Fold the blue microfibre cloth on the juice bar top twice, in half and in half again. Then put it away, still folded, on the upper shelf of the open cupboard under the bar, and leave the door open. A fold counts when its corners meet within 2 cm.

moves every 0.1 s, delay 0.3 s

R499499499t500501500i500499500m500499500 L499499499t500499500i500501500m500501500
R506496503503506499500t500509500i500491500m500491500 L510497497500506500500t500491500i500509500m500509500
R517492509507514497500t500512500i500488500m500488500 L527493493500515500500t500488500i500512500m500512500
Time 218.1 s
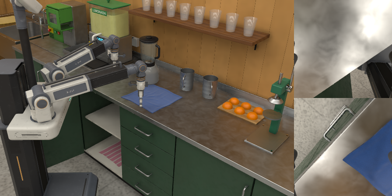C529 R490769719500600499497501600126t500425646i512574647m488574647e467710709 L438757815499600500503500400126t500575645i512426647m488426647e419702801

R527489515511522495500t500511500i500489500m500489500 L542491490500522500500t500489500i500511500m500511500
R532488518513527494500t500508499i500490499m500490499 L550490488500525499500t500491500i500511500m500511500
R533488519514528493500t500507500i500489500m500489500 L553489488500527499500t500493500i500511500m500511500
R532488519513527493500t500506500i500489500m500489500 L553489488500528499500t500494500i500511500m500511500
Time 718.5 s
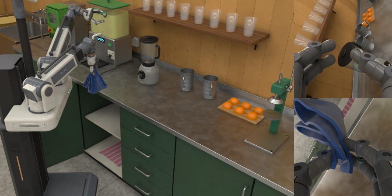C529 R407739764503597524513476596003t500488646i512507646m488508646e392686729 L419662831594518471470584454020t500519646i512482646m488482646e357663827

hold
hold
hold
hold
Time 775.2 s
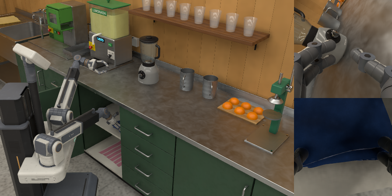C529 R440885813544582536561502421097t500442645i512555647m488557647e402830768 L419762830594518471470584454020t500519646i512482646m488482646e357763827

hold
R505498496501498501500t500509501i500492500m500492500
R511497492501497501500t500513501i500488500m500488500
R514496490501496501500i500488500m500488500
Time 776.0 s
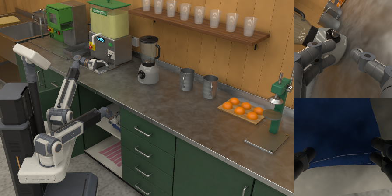C529 R445883809541582540565504424072t500454646i512543647m488544647e408829763 L419762830594518471470584454020t500519646i512482646m488482646e357763827

R513496491501496500500t500508500i500488500m500488500
R513496491501496500500t500511500i500489500m500488500
R512496491501496501500t500512500i500495500m500495500
R508497494t500512500i500496500m500495500
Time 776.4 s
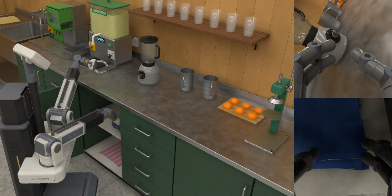C529 R451882806538582543569506428052t500460646i512529647m488530647e414828758 L419762831594518471470584454020t500519646i512482646m488482646e357763827

Rt500503499i500497499
Rt500508497i500491498m500491498
Rt500503500i500499500m500499500
Rt500510498i500496499m500495498
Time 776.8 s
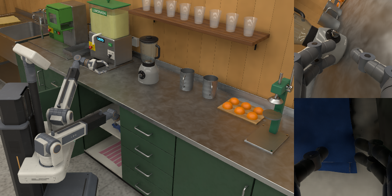C529 R454881804535582545572507431033t500473646i512523647m488522647e418827756 L419762831594518471470584454020t500519646i512482646m488482646e357763827

R500499499499499498500t500502501i500502501m500502501
R500500499497499496500t500501500i500499500m500499500
R500501499495499495500t500506498i500494499m500495499
R501501499495499495500t500501500i500499500m500499500
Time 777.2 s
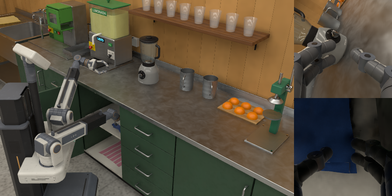C529 R454881804536582545572507431023t500478644i512519646m488518646e418827756 L419762831594518471470584454020t500519646i512482646m488482646e357763827

R501500500495499495500t500500501i500502501m500502501
R500500500495498495500
R500500499495498495500
R500502498495499495500
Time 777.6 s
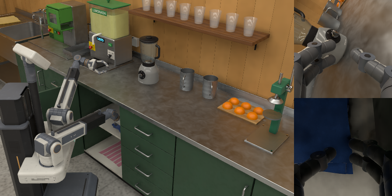C529 R455882803541582540573497432018t500481644i512516646m488516646e416828758 L419762831594518471470584454020t500519646i512482646m488482646e357763827

R501507498
R501511498
R501511499
R500508500
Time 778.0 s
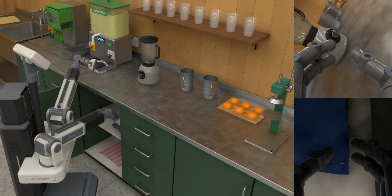C529 R455884803546582535574487434023t500479645i512520647m488520647e414829760 L419762831594518471470584454020t500519646i512482646m488482646e357763827

R500505499
R499502499
R498500502
R496499504
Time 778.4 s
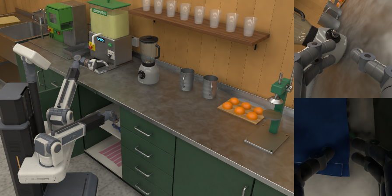C529 R455888803546582535574487434023t500479645i512520647m488520647e414833760 L419762831594518471470584454020t500519646i512482646m488482646e357763827

R495499506
R494498508t500499500
R494498508
R494499507
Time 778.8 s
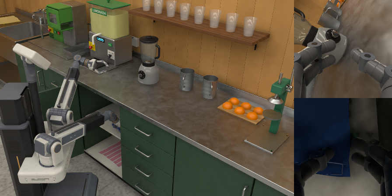C529 R454888804546582535574487434023t500480645i512520647m488520647e413833761 L419762831594518471470584454020t500519646i512482646m488482646e357763827

R496499505
hold
R499498500
hold
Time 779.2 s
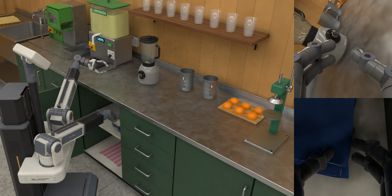C529 R452888808546582535574487434023t500479645i512520647m488520647e411833765 L419762831594518471470584454020t500519646i512482646m488482646e357763827

R499499500
Rt500499501
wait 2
R499499499500500499500t500499500
R498499499499500499500
R496499500
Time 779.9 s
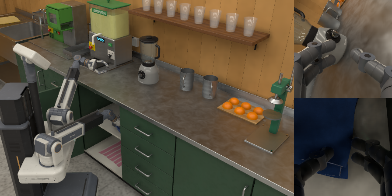C529 R451888808546582535574487434024t500479646i512520647m488520647e411833765 L419762831594518471470584454020t500519646i512482646m488482646e357763827

R496499501
R496499500
R495499500
R495499500
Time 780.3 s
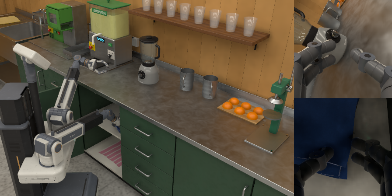C529 R450888808546582534574486434024t500479646i512520647m488520647e409833765 L419762831594518471470584454020t500519646i512482646m488482646e357763827

R495499500
R495499500
R494499500
R495499500
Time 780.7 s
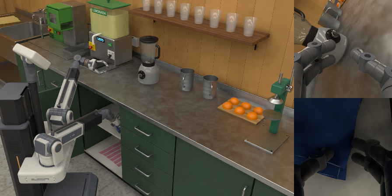C529 R448888808546582534574486434024t500479646i512520647m488520647e408833766 L419762831594518471470584454020t500519646i512482646m488482646e357763827

R495499500
R496499500
hold
hold
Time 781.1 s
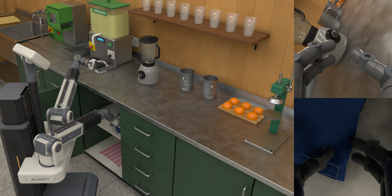C529 R446888809546582534574486434024t500479646i512520647m488520647e406833766 L419762831594518471470584454020t500519646i512482646m488482646e357763827

R499498500
R499495500
R500490500
R500486501
R499484502t500501500
